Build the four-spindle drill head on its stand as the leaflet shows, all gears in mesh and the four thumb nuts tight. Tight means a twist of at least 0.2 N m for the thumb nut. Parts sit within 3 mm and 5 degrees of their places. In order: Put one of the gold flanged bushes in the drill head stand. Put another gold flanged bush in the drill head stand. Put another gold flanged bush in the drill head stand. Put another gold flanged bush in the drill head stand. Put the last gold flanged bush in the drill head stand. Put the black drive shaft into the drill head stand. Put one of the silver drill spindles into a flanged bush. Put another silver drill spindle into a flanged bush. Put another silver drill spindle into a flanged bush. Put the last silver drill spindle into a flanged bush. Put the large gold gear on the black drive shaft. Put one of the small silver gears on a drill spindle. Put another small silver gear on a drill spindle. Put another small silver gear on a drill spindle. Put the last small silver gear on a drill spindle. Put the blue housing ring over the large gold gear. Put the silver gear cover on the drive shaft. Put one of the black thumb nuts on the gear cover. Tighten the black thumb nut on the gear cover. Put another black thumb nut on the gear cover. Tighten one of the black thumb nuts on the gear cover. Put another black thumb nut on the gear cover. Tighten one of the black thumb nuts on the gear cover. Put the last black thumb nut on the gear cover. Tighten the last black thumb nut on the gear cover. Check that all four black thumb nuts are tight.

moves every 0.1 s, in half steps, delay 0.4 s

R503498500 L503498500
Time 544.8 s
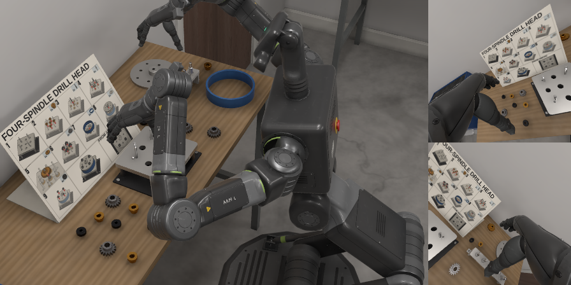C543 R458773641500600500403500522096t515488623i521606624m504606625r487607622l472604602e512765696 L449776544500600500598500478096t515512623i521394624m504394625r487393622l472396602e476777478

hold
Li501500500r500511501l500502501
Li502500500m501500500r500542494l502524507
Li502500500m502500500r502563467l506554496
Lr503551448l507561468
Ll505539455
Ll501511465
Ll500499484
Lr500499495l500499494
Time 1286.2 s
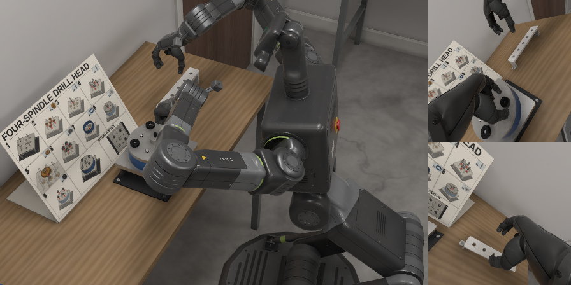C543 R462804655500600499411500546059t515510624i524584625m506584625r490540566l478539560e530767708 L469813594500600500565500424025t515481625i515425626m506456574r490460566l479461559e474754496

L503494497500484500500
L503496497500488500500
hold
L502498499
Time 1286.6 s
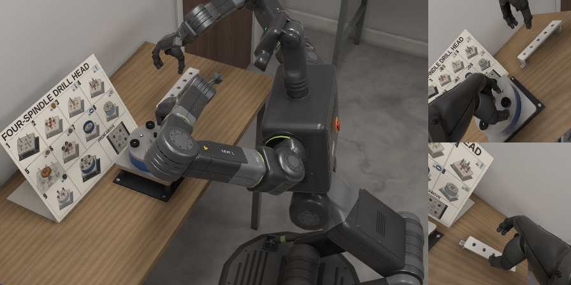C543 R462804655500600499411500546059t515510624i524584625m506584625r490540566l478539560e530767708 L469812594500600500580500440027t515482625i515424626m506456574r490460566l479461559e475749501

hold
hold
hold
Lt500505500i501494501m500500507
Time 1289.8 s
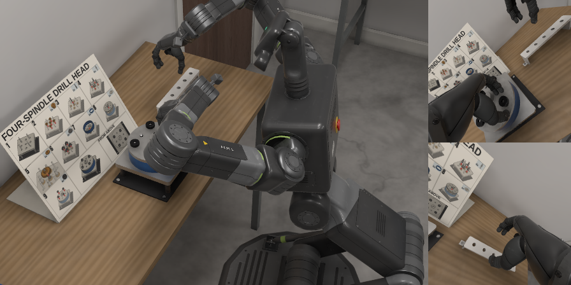C543 R462804655499600499411500546059t515510624i524584625m506584625r490540566l478539560e530767708 L469816594500600500584500446042t515483624i524426625m506426625r490460566l479461559e474748505

L503500500t500499500i499500500m500500499r500499500l500500501
Li500498500m500498500r500500501
L502498499t499499501i501504500m500503501r500500501
Lt500496500i501504500m500503501
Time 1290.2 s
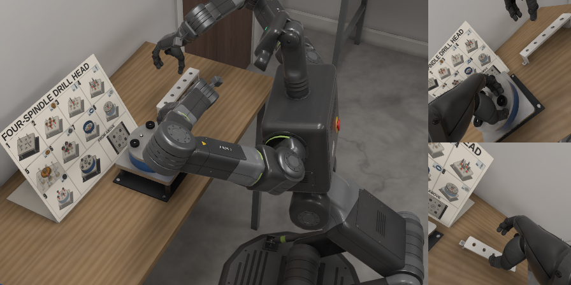C543 R462804655500600499411500546059t515510624i524584625m506584625r490540566l478539560e530767708 L469817594500600500584500446036t515479624i524428625m506428625r490460566l479461559e473749505

Lt500495500i500505500m500504500
Lt500495500i500504500m500505500
Lt500496500i500505500m500505500
Lt500501500i500505500m500505500
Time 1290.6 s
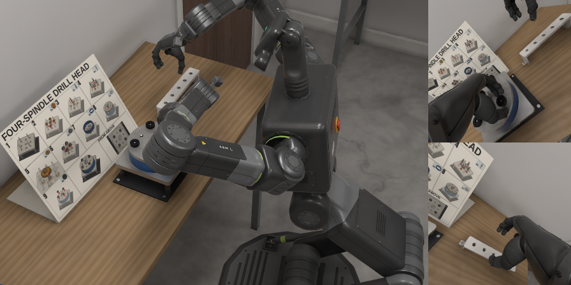C543 R462804655500600499411500546059t515510624i524584625m506584625r490540566l478539560e530767708 L469818594500600500584500446030t515476624i524431625m506431625r490460566l479461560e473749505

Lt500498500i499500500m500501500
Lt501483495i498506498m500507497r500500498l500500498
Lt503469488i498513495m499513494r500500497
Lt505461482i498518493m499518491r500500497l501500497
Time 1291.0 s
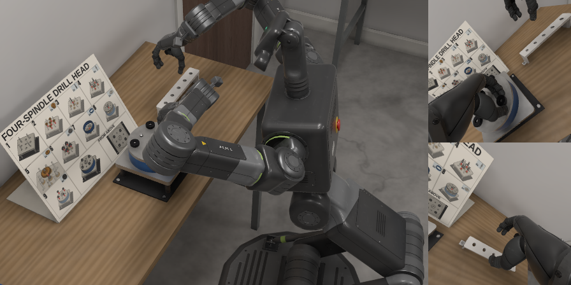C543 R462804655500600499411500546059t515510624i524584625m506584625r490540566l478539560e530767708 L469818594500600500584500446022t515473625i524436626m506436626r490460566l479461560e473749505

Lr500500497
Li497518493m499519491r500500497l501499498
Li496518493r500500497l500500498
L500498500r500500497l500500498
hold
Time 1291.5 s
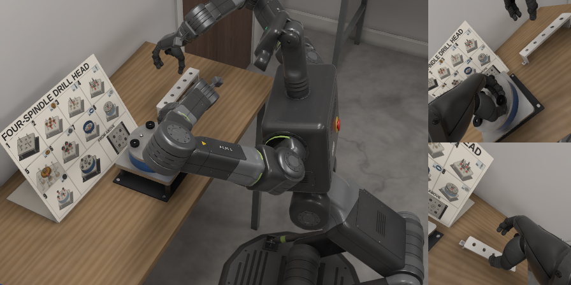C543 R462804655500600499411500546059t515510624i524584625m506584625r490540566l478539560e530767708 L469818594500600500584500446018t515470624i524437625m506437625r490460564l479460558e473749505

Lt503463483m502517492r500499497l500499498
hold
hold
L502498499500508500500r500499498l500499498
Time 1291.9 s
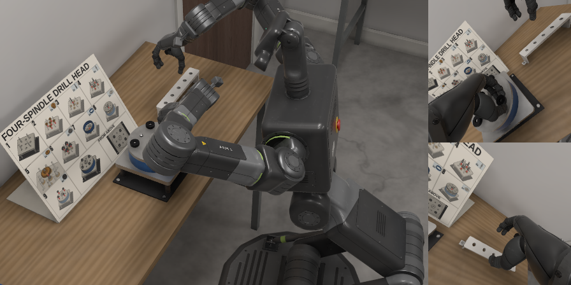C543 R462804655499600499411500546059t515510624i524584625m506584625r490540566l478539560e530767708 L470818594500600500584500446017t516470624i524438625m503438625r490460560l479460555e473749505

L502498499500518500500
L502498499500522500500
L502498499500522500500r499499499
L502498499500522500500
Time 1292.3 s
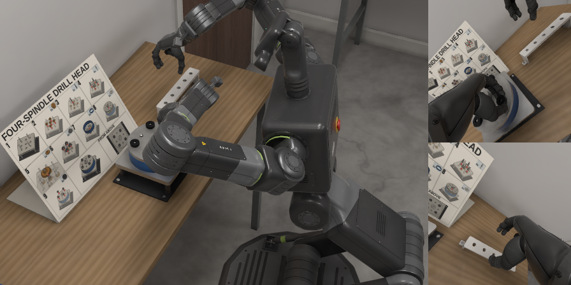C543 R462804655500600499411500546059t515510624i524584625m506584625r490540566l478539560e530767708 L469818594500600500584500446017t516470624i524438625m506438625r490459558l478459553e473749505

L502498499500522500500
L502498499502522499500
L502498499502522499500
L502498499500522500500
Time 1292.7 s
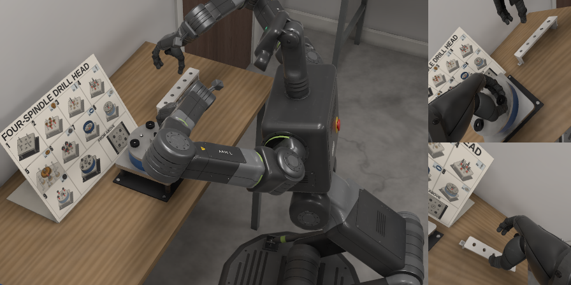C543 R462804655500600499411500546059t515510624i524584625m506584625r490540566l478539560e530767708 L469818594500600500576500435017t516470624i524438625m506438625r490458556l478458551e473751501

L502498499500520500500t501463483r500499500e504506489
L502498499500520500500
L502498499501522502500
L500498500501522502500
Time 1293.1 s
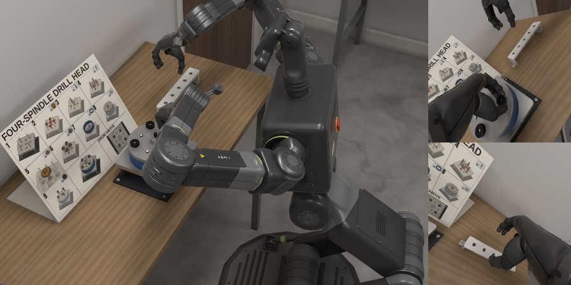C543 R462804655500600499411500546059t515510624i524584625m506584625r490540566l478539560e530767708 L469818594500600500564500423017t516470624i524438625m506437625r490458556l478458551e473755497

L500498500500522500500
L500498500500522500500
L502498499500522500500
L502498499500520500500
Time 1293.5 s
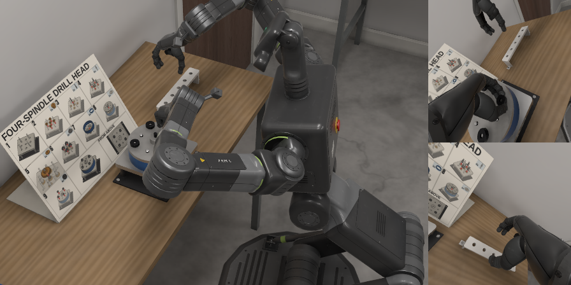C543 R462804655499600499411500546059t515510624i524584625m506584625r490540566l478539560e530767708 L469818594500600500552500414018t516470624i524438625m506437625r490457556l478458551e473757495

L502498499500520500500
L502498499500522500500
L502498499500522500500
L502498499500522500500
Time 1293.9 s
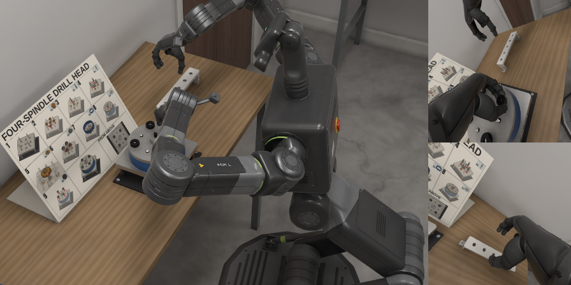C543 R462804655499600499411500546059t515510624i524584625m506584625r490540566l478539560e530767708 L469818594500600500537500407018t516470624i524438625m506437625r490457556l478458551e473760493

L500498500500522500500
L500498500502522499500e496512501
L501498502500522500500
L502498499500522500500
